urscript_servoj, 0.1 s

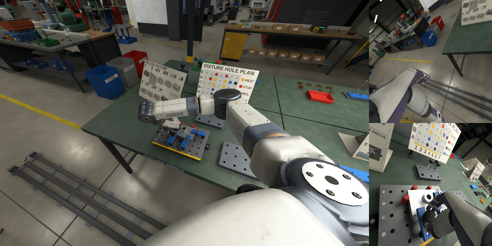R joints 76 25 -92 88 63 -115 155, 544 -184 959, 1 0 -100, -7 -100 0, 27, tips 16 26 124, 24 67 125, 6 69 125, -10 41 57, -22 41 52. L joints -8 75 46 119 80 -94 18, 412 464 1216, 0 0 -100, -100 0 0, 96, tips 15 12 123, 21 -106 124, 4 -106 125, -13 -107 122, -28 -104 102. Torso joints 784. Base. Head -28 47. Camera 121 -37 1496, 61 -32 -73, -47 -88 0
servoj([1.3264, 0.4429, -1.6116, 1.5281, 1.0913, -2.0087, 2.7087]) # right
rq_move(183) # right
set_thumb([0.016, 0.026, 0.124]) # right
set_index([0.024, 0.067, 0.125]) # right
set_middle([0.006, 0.069, 0.125]) # right
set_ring([-0.010, 0.041, 0.057]) # right
set_little([-0.022, 0.041, 0.052]) # right
servoj([-0.1483, 1.3026, 0.7972, 2.0766, 1.3998, -1.6481, 0.3066]) # left
rq_move(0) # left
set_thumb([0.015, 0.012, 0.123]) # left
set_index([0.021, -0.106, 0.124]) # left
set_middle([0.004, -0.106, 0.125]) # left
set_ring([-0.013, -0.107, 0.122]) # left
set_little([-0.028, -0.104, 0.102]) # left
set_torso([0.784])
set_base([0.000, 0.000, 0.0000])
set_head([-0.4850, 0.8126])

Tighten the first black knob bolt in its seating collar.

servoj([1.3367, 0.4447, -1.6252, 1.5343, 1.1032, -2.0024, 2.7113]) # right
rq_move(221) # right
set_thumb([0.016, 0.031, 0.123]) # right
set_index([0.023, 0.065, 0.124]) # right
set_middle([0.006, 0.066, 0.124]) # right
set_little([-0.022, 0.041, 0.053]) # right
servoj([-0.1474, 1.3020, 0.7997, 2.0773, 1.4008, -1.6507, 0.3067]) # left
set_base([0.000, 0.000, -0.0002])
